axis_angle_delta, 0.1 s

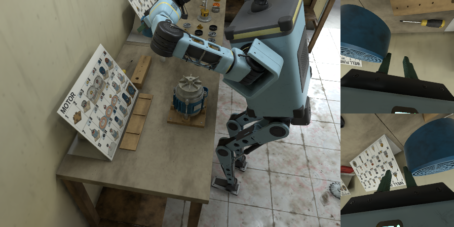R 598 -79 242, 70 -10 -70, 13 99 -1, 33. L 619 94 243, 71 -7 -70, 11 99 1, 33. Base. Camera -23 1109 927, 29 -61 -74, -90 -44 1

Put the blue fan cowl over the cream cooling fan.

right position: -3.7 0.8 2.3; rotation: 0.62 0.08 0.78 1.1; gripper: 3.7
left position: -3.9 -1.2 2.3; rotation: -0.59 0.13 -0.80 1.3; gripper: 3.7
base: 0.0 0.0 0.0
